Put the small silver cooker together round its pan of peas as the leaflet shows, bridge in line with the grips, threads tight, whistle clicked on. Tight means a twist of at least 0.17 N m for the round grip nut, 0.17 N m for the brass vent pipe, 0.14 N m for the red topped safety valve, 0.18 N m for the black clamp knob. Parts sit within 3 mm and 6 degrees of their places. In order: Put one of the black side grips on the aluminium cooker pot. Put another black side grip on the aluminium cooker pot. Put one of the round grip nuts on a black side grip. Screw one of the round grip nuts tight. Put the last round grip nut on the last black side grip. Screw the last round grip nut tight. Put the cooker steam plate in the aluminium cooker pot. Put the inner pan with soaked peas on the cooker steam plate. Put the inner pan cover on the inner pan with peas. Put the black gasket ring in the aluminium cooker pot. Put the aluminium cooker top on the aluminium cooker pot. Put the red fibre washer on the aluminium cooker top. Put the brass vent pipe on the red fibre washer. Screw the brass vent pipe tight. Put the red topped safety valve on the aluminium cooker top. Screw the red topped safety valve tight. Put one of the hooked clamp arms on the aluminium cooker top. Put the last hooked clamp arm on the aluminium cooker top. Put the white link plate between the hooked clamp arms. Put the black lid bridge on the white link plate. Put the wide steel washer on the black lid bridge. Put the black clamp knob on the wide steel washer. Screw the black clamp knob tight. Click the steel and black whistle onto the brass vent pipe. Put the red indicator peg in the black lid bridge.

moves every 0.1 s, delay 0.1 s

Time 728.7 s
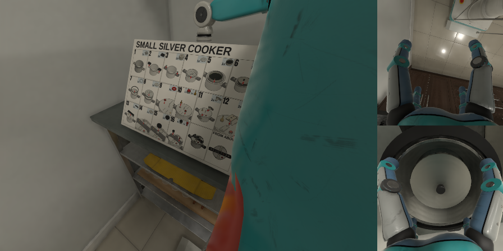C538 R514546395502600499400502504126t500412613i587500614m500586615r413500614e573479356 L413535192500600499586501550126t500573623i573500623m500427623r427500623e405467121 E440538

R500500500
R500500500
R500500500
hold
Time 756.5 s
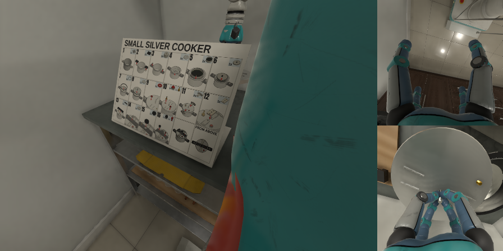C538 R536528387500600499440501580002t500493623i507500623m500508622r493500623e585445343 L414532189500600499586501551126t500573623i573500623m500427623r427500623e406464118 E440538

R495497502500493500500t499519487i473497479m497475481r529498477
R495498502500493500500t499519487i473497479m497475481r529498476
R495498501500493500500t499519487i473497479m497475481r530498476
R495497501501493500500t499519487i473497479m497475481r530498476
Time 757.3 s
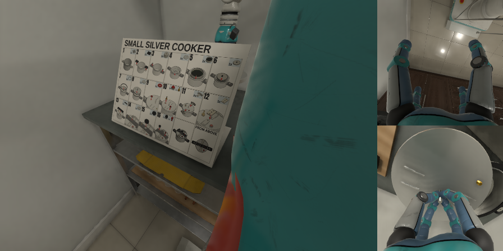C538 R531529389501600499425501566002t500493623i507500623m500508622r493500623e581445345 L414532189500600499586501551126t500573623i573500623m500427623r427500623e406464118 E440538

R495497501500493500500t499519487i473497479m497475481r529497477
R495497501500493500500t499519487i473497480m497475482r529497477
R495497502500493500500t499519487i473497480m497475482r529497477
R495497502501493500500t499519487i473497480m497475482r529497477
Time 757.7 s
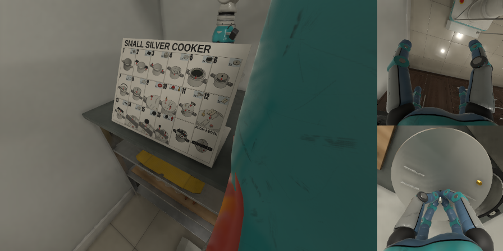C538 R529529390501600499419501558002t500493623i507500623m500508622r493500623e579445347 L414532189500600499586501551126t500573623i573500623m500427623r427500623e406464118 E440538

R495496501501493500500t499519487i473497479m497475481r530497476
R495496501500493500500t499519487i473497479m497475481r530497476
R495496501500493500500t499519487i473497479m497475481r529497477
R496497502500493500500t499519487i473497479m497475481r529497477
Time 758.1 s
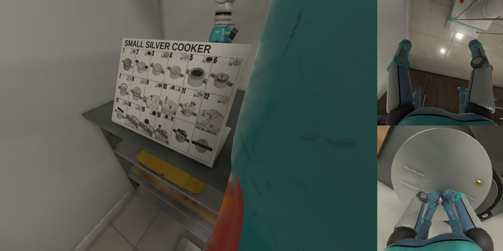C538 R526529390501600500413501549002t500493623i507500623m500508622r493500623e577445348 L414532189500600499586501551126t500573623i573500623m500427623r427500623e407464118 E440538

R496497502500493500500t499519487i473497479m497475481r529497477
R495497501500493500500t499519486i473497479m497475481r530497476
R495497501500493500500t499519486i473497479m497475481r530497476
R495496502501493500500t499519487i473497479m497475481r529497477
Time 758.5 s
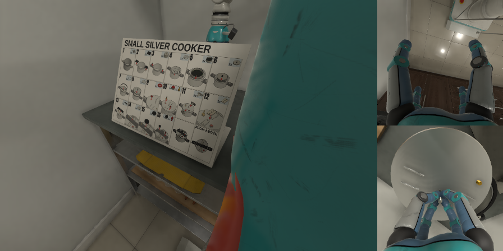C538 R524529391501600500408501538002t500493623i507500623m500508622r493500623e575446349 L414532189500600499586501551126t500573623i573500623m500427623r427500623e406464118 E440538

R495496502501493500500t499518487i473497479m497475481r529497477
R494497501500493500500t499518487i473497479m497475481r529497477
R495497501500493500500t499519487i473497479m497475481r529497476
R495497502500493500500t499519487i473497479m496475481r530497476
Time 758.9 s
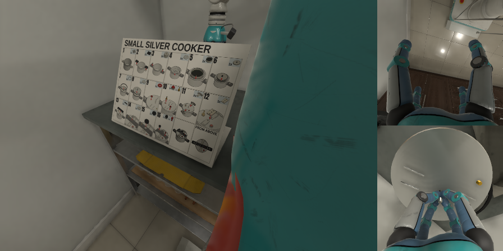C538 R521529392501600500404501529002t500493623i507500623m500508622r493500623e573446350 L414532189500600499586501551126t500573623i573500623m500427623r427500623e406464118 E440538

R495497502500493500500t499519487i473497479m496475481r529497476
R495497501500493500500t499519487i473497479m496475481r529497477
R495496501501493500500t499519487i473497479m496475481r529497477
R495497501501493500500t499519487i473497479m496475481r529497477
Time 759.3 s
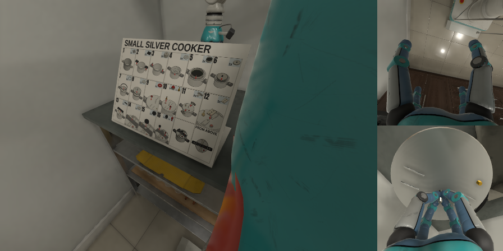C538 R519529393502600500402502519002t500493623i507500623m500508622r493500623e571446351 L414532189500600499586501551126t500573623i573500623m500427623r427500623e407464118 E440538

R495497501500493500500t499519487i473497479m496475481r529497477
R495497502500493500500t499519487i473497479m496475481r529497477
R495497502500493500500t499519487i473497479m496475481r529497477
R495497501500493500500t499519487i473497479m496475481r529497476
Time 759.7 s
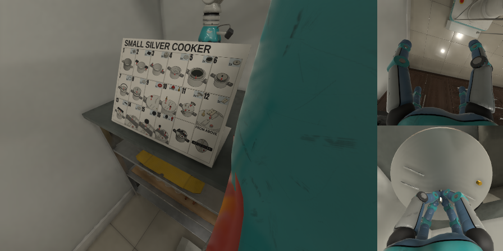C538 R517529394502600501400502508002t500493623i507500623m500508622r493500623e569446352 L414532189500600499586501551126t500573623i573500623m500427623r427500623e407464118 E440538

R496497501500493500500t499519487i473497479m496475481r529497477
R495497501500493500500t499519487i473497479m496475481r529497477
R495497501500493500500t499519487i473497479m496475481r529497477
R495497501501493500500t499519487i473497479m496475481r529497477
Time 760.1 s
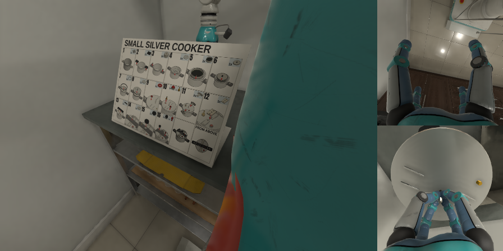C538 R514529395502600501400502497002t500493623i507500623m500508622r493500623e567447353 L414532189500600499586501551126t500573623i573500623m500427623r427500623e407464118 E440538

R495497501501493500500t499519487i473497479m496475481r529497477
R495497501500493500500t499519487i473497479m496475481r529497477
R495497501500493500500t499519487i473497479m496475481r529497477
R495497501500493500500t499519487i473497479m496475481r529497476
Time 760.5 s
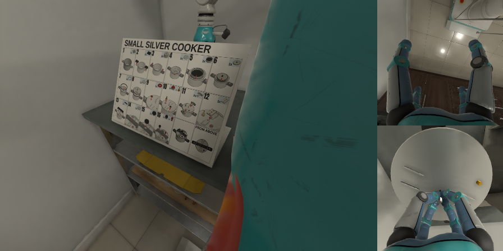C538 R512529395502600502401502487002t500493623i507500623m500508622r493500623e565447354 L414532189500600499586501551126t500573623i573500623m500427623r427500623e406464118 E440538

R495497502500493500500t499519487i473497479m496475481r529497477
R495497502500493500500t499519487i473497479m496475481r529497477
R495496501501493500500t499519487i473497479m496475481r529497477
R496496501501493500500t499519487i473497479m496475481r529497477
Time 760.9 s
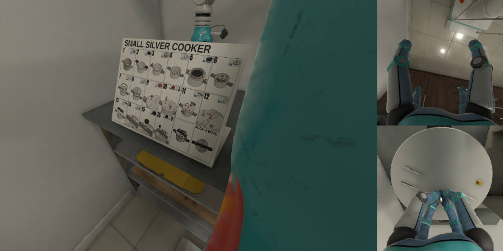C538 R509529396502600502403502476002t500493623i507500623m500508622r493500623e563448355 L414532189500600499586501551126t500573623i573500623m500427623r427500623e407464118 E440538

R496496501500493500500t499519487i473497479m496475481r529497477
R495497501500493500500t499519487i473497479m496475481r529497477e493498502
R495497501500492500500t499519487i473497479m496475481r529497477
R495496502500492500500t499519487i473497479m496475481r529497476
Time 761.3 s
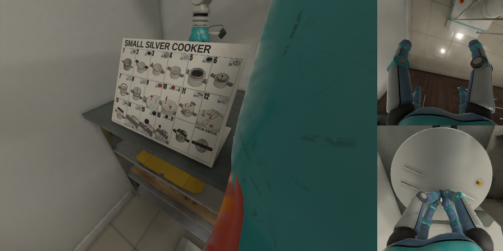C538 R507529397502600502407502464002t500493623i507500623m500508622r493500623e560447355 L414532189499600499586501551126t500573623i573500623m500427623r427500623e406464118 E440538

R496498501500491500500t499519487i473497479m496475481r529497477
R496499501500490500500t499519487i473497479m496476481r529497477
R496500501500490500500t499519487i473497479m496475481r529497477
R496500501501489500500t499519487i473497479m496476481r529497477
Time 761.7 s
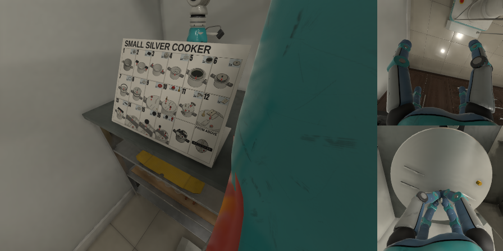C538 R508531401502600502411503455002t500493623i507500623m500508622r493500623e561449359 L413534194500600499587501550126t500573623i573500623m500427623r427500623e405465123 E440538

R497500501501488500500t499518487i473497479m496476482r529497477
R497501500500488500500t499518487i473497479m496476482r529497477
R497501500500490500500t499519487i473497479m496476482r529497477
R498500500500492500500t499519487i473497479m496476482r529497477
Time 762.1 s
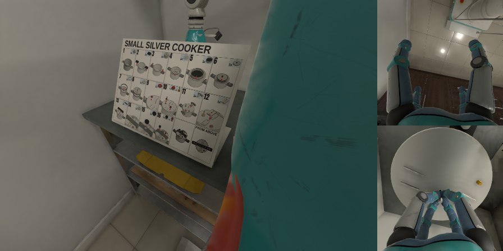C538 R506533402501600503420503440002t500493623i507500623m500508622r493500623e559450360 L413534194500600499587501550126t500573623i573500623m500427623r427500623e405465123 E440538

R499498500500494500500t499519487i473497479m496476482r529497477
Rt499518488i473497479m496476482r529497477
Rt499518488i473497479m496476482r529497477
Rt499519487i473497479m496476482r529497477
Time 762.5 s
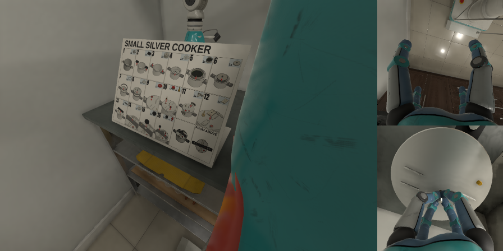C538 R505534402501600503426503433002t500493623i507500623m500508622r493500623e558451360 L413534194500600499587501550126t500573623i573500623m500427623r427500623e405465123 E440538

Rt499519487i473497479m496476482r529497477
R501497499t499519487i473497479m496476482r529497477
R500498499t499519487i473497479m496476482r529497477
R500499499t499519487i473497479m496476482r529497477
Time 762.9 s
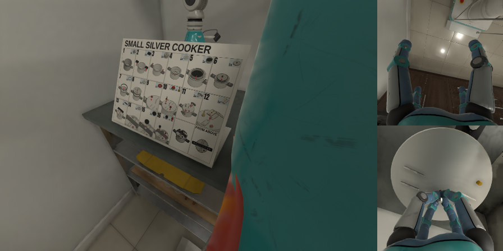C538 R505534402501600503426503433002t500493623i507500623m500508622r493500623e558451360 L413534194500600499587501550126t500573623i573500623m500427623r427500623e405465123 E440538

R500499500t499519487i473497479m496476482r529497477
R501499500t499519487i473497479m496476482r529497477
Rt499519487i473497479m496476482r529497477
R501498499t498519487i473497479m496476482r529497477
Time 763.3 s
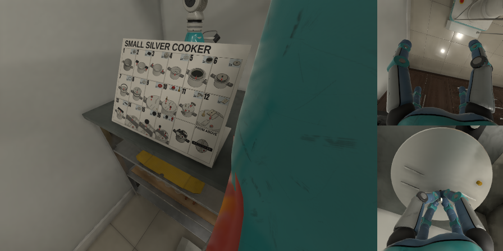C538 R505535402501600503426503433002t500493623i507500623m500508622r493500623e558451360 L413534194500600499587501550126t500573623i573500623m500427623r427500623e405465123 E440538

R501498499t498519487i473497479m496476482r529497477
R501499499t498519487i473497479m496476482r529497477
Rt498519487i473497479m496476482r529497477
R501498499t498519487i473497479m496476482r529497477
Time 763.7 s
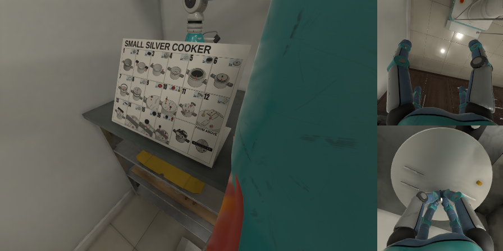C538 R505535402501600503426503433002t500493623i507500623m500508622r493500623e558451360 L413534194500600499587501550126t500573623i573500623m500427623r427500623e405465123 E440538

R500498499t498519487i473497479m496476482r529497477
Rt498519487i473497479m496476482r529497477
R501497500t498519487i473497479m496476482r529497477
R501497500t498519487i473497479m496476482r529497477
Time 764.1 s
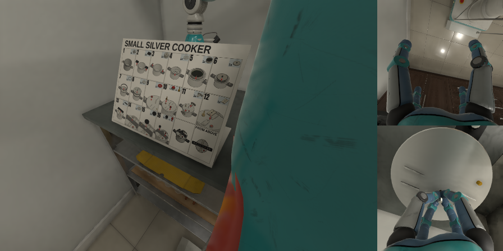C538 R505536402501600503426503433002t500493623i507500623m500508622r493500623e557452360 L413534194500600499587501550126t500573623i573500623m500427623r427500623e405465123 E440538

Rt498519487i473497479m496476482r529497477
Rt498519487i473497479m496476482r529497477
Rt498519487i473497479m496476482r529497477
Rt498519487i473497479m496476482r529497477
